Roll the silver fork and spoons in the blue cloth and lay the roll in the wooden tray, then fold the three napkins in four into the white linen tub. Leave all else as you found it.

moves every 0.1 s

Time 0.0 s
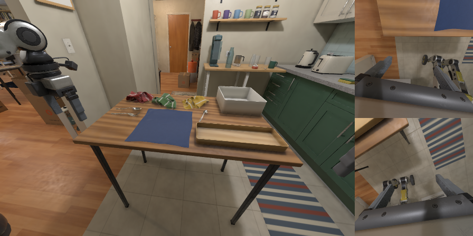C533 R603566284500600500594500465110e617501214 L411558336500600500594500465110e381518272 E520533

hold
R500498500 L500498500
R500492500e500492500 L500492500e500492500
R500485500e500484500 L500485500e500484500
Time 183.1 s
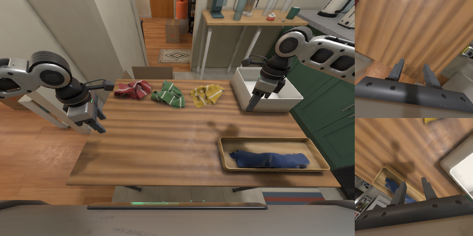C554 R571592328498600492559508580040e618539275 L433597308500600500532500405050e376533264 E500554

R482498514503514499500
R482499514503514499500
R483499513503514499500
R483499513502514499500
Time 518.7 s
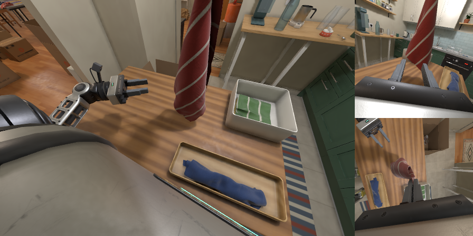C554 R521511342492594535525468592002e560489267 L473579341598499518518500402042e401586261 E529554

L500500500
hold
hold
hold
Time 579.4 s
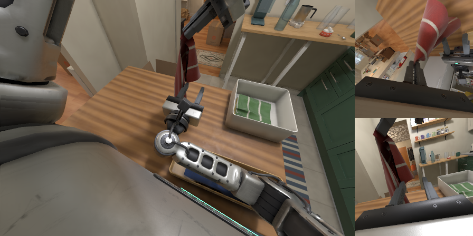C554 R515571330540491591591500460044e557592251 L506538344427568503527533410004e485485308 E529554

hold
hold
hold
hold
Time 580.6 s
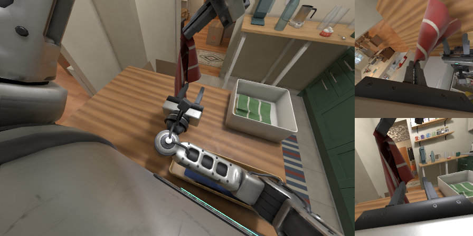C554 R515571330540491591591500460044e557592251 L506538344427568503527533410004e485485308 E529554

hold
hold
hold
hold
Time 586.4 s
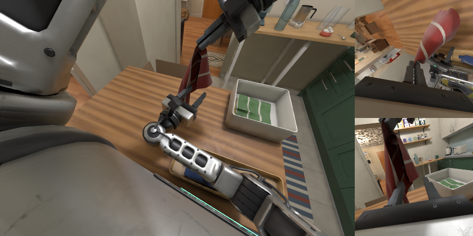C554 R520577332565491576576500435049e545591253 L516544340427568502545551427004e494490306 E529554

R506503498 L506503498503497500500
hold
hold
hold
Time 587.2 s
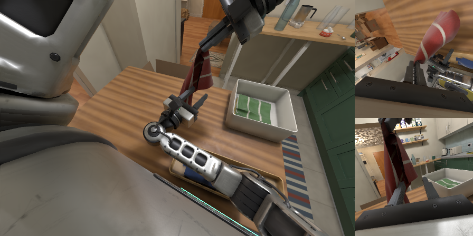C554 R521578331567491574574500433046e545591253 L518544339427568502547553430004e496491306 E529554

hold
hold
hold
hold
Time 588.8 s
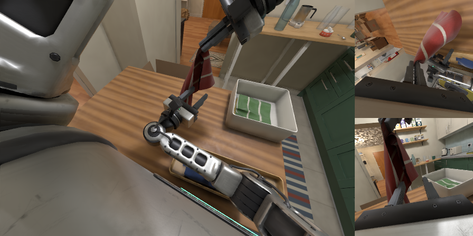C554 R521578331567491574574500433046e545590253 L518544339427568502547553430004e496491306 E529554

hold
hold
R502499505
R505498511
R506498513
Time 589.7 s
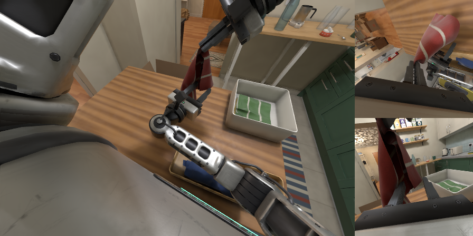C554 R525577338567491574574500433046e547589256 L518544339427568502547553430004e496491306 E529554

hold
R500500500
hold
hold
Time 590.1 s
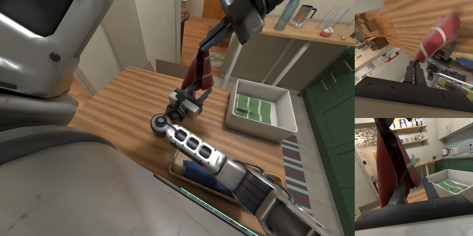C554 R525577338567491574574500433046e547589256 L518544339427568502547553430004e496491306 E529554

hold
hold
hold
hold
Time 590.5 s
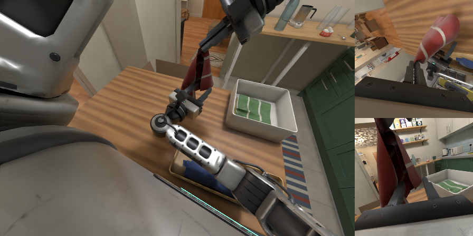C554 R525577338567491574574500433046e547589256 L518544339427568502547553430004e496491306 E529554

hold
hold
hold
hold
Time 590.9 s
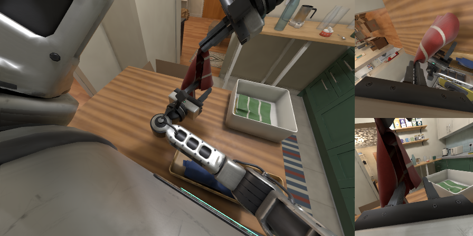C554 R525577338567491574574500433046e547589256 L518544339427568502547553430004e496491306 E529554

hold
hold
hold
hold
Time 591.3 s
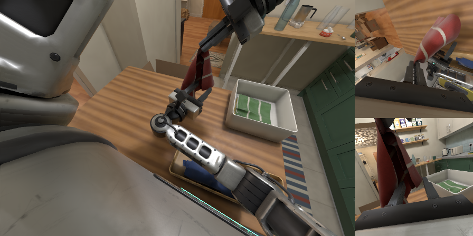C554 R525577338567491574574500433046e547589256 L518544339427568502547553430004e496491306 E529554

hold
hold
hold
hold
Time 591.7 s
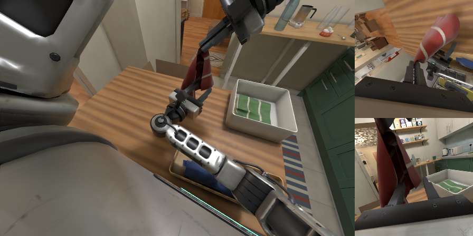C554 R525577338567491574574500433046e547589256 L518544339427568502547553430004e496491306 E529554

hold
hold
hold
hold
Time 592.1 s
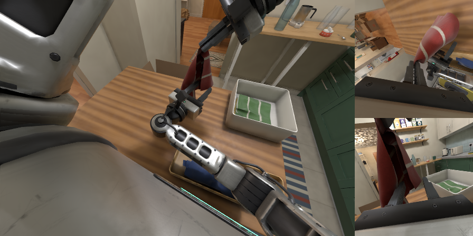C554 R525577338567491574574500433046e547589256 L518544339427568502547553430004e496491306 E529554

hold
hold
hold
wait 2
R501500501500501500478
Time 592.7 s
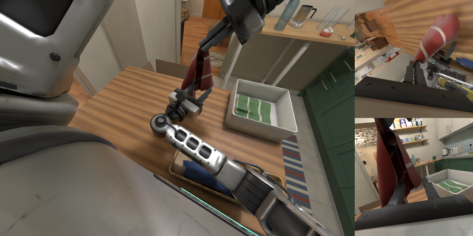C554 R525577338567491574574500433046e547589256 L518544339427568502547553430004e496491306 E529554

R501500501500501500460
R501499501500500500460
R500500500500500500460
R500500500
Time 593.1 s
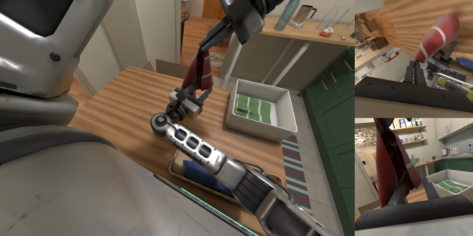C554 R526577338568491573574500432046e547589256 L518544339427568502547553430004e496491306 E529554

hold
R500500500500500500466
hold
hold
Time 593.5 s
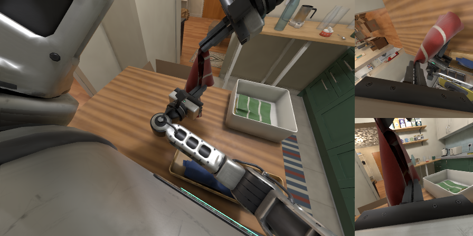C554 R526577338568491573573500432002e547589256 L518544339427568502547553430004e496491306 E529554

hold
hold
hold
hold
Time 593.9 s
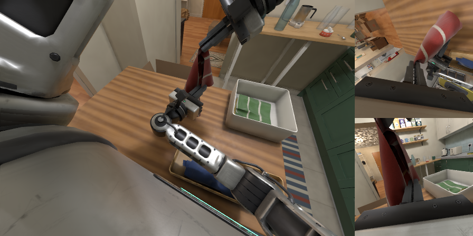C554 R526577338568491573573500432002e547589256 L518544339427568502547553430004e496491306 E529554

hold
hold
hold
hold
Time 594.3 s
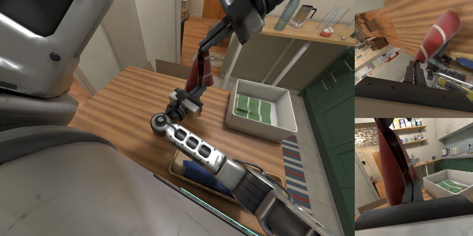C554 R526577338568491573573500432002e547589256 L518544339427568502547553430004e496491306 E529554

hold
hold
hold
hold
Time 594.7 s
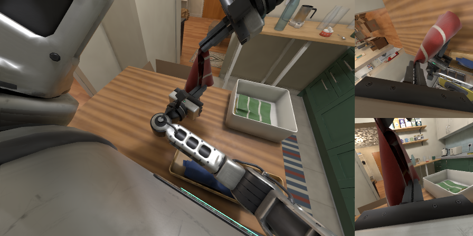C554 R526577338568491573573500432002e547589256 L518544339427568502547553430004e496491306 E529554

hold
hold
hold
hold
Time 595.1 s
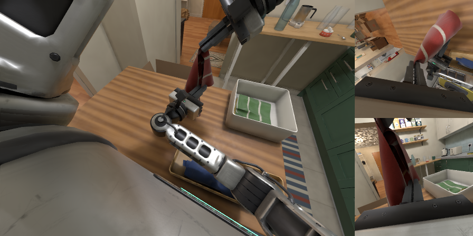C554 R526577338568491573573500432002e547589256 L518544339427568502547553430004e496491306 E529554

hold
R506495497495495498500 L499496499500504497500
R511489493490491496500 L499493498499508494500e483486502
R513486491487489495500 L499491496498510493500e478487506
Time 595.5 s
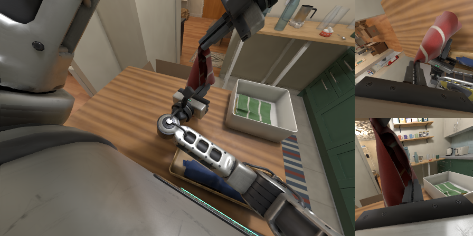C554 R529574336561497579579491439002e553590254 L518543339431572507545550426004e492488306 E529554

R512487492487489495500 L499491496498510493500e478489507
R511487493487489495500 L499491497499510493500
R512486492488489495500 L500492497499510493500
R512486492488489496500 L500493496498510493500
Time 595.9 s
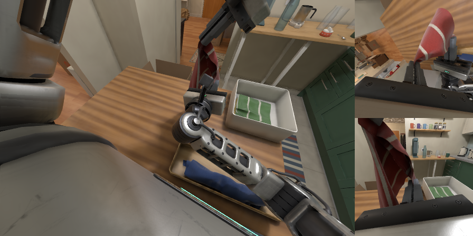C554 R534568333546509588587475457002e565590252 L517539337441579515537544418004e483483307 E529554

R512486492487490496500e524493500 L500493497498510493500
R511485492487490495500 L500493497498509494500
R510485493488489495500 L500493496498509494500
R511485492487489495500 L501494496498510493500
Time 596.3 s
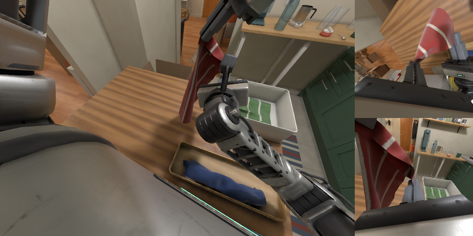C554 R538562329533523591590462477002e574587252 L517536336452585521529538412004e476479307 E529554

R511485492487489495500 L501494497498510493500
R510484492487489496500 L501494497499510493500
R510484493487490496500 L501494496499510493500
R510484493487490495500 L501495496498510493500
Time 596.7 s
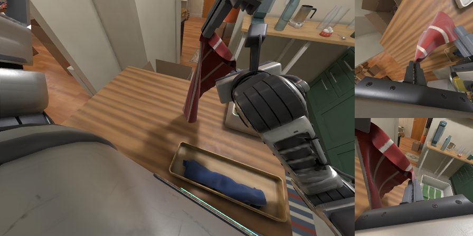C554 R543555326521539590589454500002e581581254 L518534334464590525519533408004e468476307 E529554

R510484493487489495500 L501495496498510493500
R510484492487489496500 L501495496498509493500e483496499
R509483492487489496500e511478512 L502495496498509493500
R508483493487489495500e515472512 L502495496498510493500
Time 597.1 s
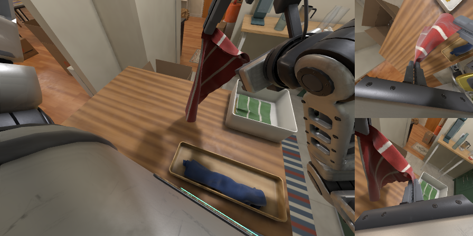C554 R547547322509555583583450523002e585573259 L519531332478594527509529405004e460475307 E529554

R508483493487489495500e516467511 L502496496499510493500
R508483493487489496500e518466508 L503496496499510493500
R508482493487489496500e516465507 L503496495498510494500
R508482493487489495500e515465505 L504496495498510494500
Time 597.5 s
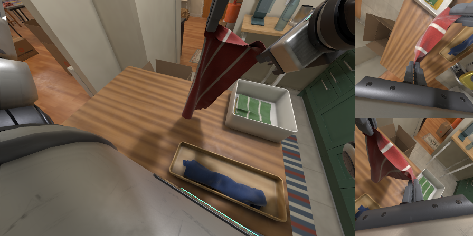C554 R551540319501570572574451546002e592559263 L520530331491596527497527404004e453475308 E529554

R507482493487489495500e515462503 L504496496498510493500
R506481493488489496500e515459500 L503496496498510493500
R505480494488489496500e514458498 L504496495498510493500
R505478494487489495500e510456498 L504496494498510493500
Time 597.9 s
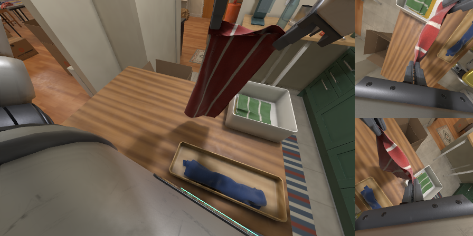C554 R553531317496582557562457566002e599541263 L522528328506597525485525404004e447477310 E529554

R504477494487489495500e506456497 L504496494498510493500e492503502
R504478494487489496500e505457495 L504497495499509493500e488505504
R505480493487489496500e503460493 L505497494499509493500
R507485493488489496500e502465492 L507497495498510493500
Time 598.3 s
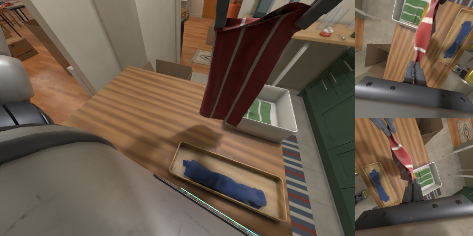C554 R555522314494592539547468582002e601523261 L524526326519596521474525407004e442479312 E529554

R508490494489490496500e501471492 L508498496498510494500
R510495495492493497500e503482492 L509499497499506496500
R513499496496497498500e505491492 L510500498499502499500
R517501498498500499500e508495490 L514500499499500501500
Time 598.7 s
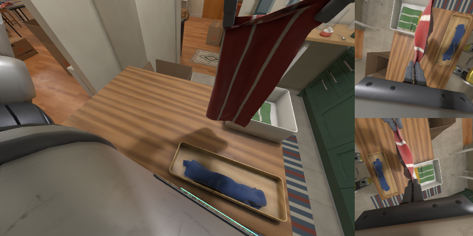C554 R560520312495595529539475589002e602514257 L528526325524595517468525408004e442480313 E529554

R520500500499500499500e510492486 L518500499500500502500
R523500501499500499500e510490485 L521500501500500502500
R525499502499500499500e510490483 L524500502499500502500
R528500503498500499500e509489483 L527500503
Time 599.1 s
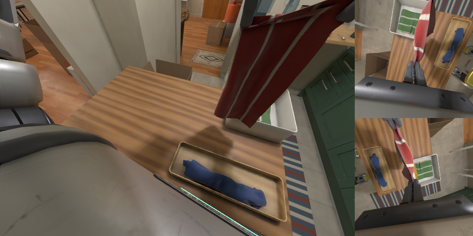C554 R570520312496596527539476589002e606511251 L537526325522596516468523408004e452479313 E529554

R531500504e508488483 L530501504500500502500
R533500504499500499500e506487484 L533500505
R536500505499500499500e505487483 L535501505500500501500
R538499506499500499500e502486488 L538500506500500501500
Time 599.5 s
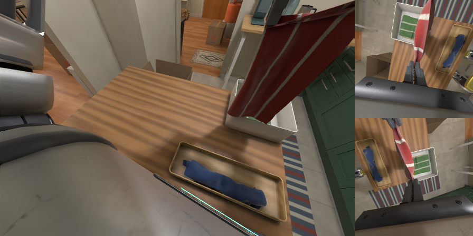C554 R585521314497597525538478590002e609505244 L552526327519597516467522408004e468480312 E529554

R539499507499500499500e501491492 L540500507500500502500
R541500507499500499500 L543500507
R540500506499500499500 L541501507500500501500
R525501504499500499500 L526501505
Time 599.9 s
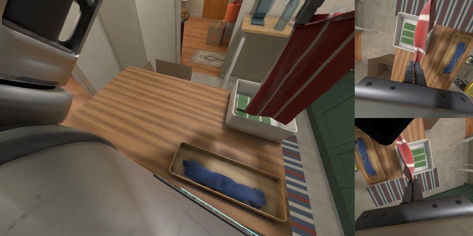C554 R602520317498597524538479590002e609504242 L569526330517597515466520408004e489487307 E529554

R508500502 L509500502
hold
hold
hold
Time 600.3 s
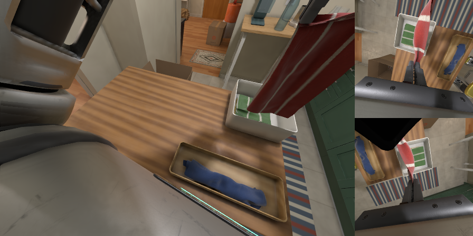C554 R603520317498597524538479590002e609504243 L570526330517597516466521408004e492488306 E529554

hold
hold
L500500500
L501500500
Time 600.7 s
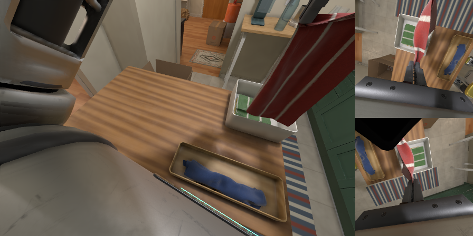C554 R603520317498597524538479590002e609504243 L570526330517597516467521408004e492488306 E529554

hold
hold
hold
hold
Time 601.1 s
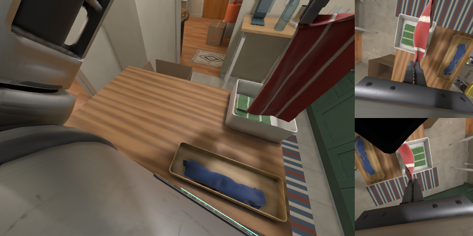C554 R603520317498597524538479590002e609504243 L570526330517597516467521408004e492488306 E529554

hold
hold
hold
hold
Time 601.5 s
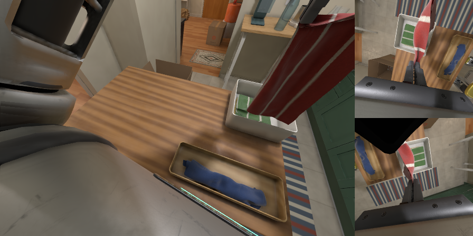C554 R603520317498597524538479590002e609504243 L570526330517597516467521408004e492488306 E529554

hold
hold
hold
hold
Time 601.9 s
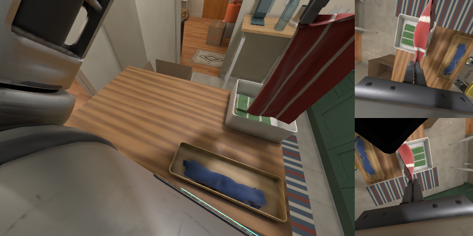C554 R603520317498597524538479590002e609504243 L570526330517597516467521408004e492488306 E529554

hold
hold
hold
hold
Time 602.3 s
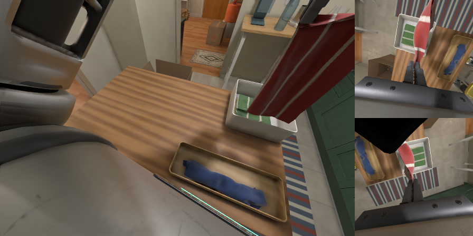C554 R603520317498597524538479590002e609504243 L570526330517597516467521408004e492488306 E529554

hold
hold
hold
hold
R502508501499500500500 L501507502499501501500
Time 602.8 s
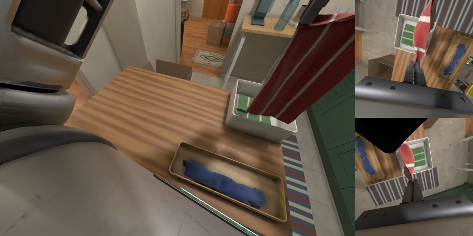C554 R603521317498597524538479590002e609504243 L570526330517597516466521408004e492488306 E529554

R503517502498500501500 L502514503
R504521504498500501500 L503518504498500501500
R504520503498500501500 L502517504498500500495
R503519503 L502517503498501500500e502506504
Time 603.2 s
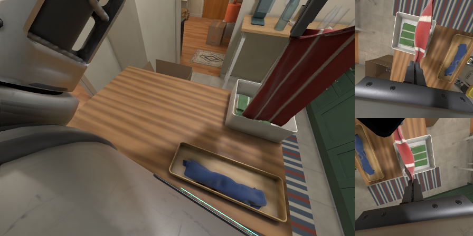C554 R604529319497598521538482591002e610508243 L571534332516598513465518408003e493492309 E529554

R503519503498499500500 L502517503498501501500e503506502
R503519503498499501500 L503518503
R503520503498500501500 L503517503498500501500
R503520503498500501500 L502517503
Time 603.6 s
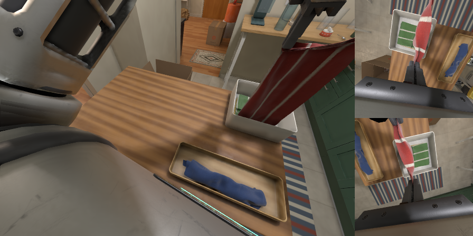C554 R605538320496598518538485591002e612512244 L572541333515598510465515408003e494495310 E529554

R503518503498500500500 L502516503498500501500
R502511502499500500500e500501500 L501510502
hold
hold
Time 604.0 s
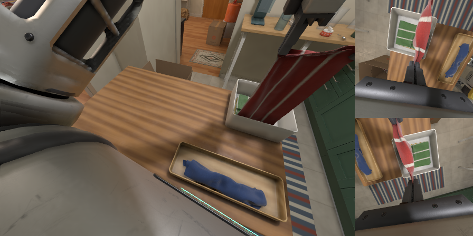C554 R606541321496599517538486592002e612513244 L573545334514599509465513407003e496497311 E529554

hold
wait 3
L499500501
hold
L500500500
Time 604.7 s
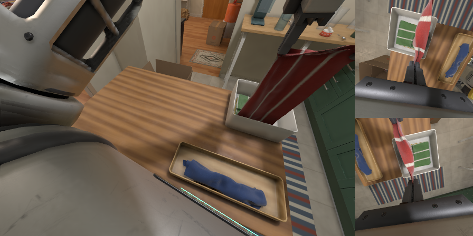C554 R606541321496599517538486592002e612513244 L573545334514599509465513407003e495497311 E529554

hold
hold
hold
hold
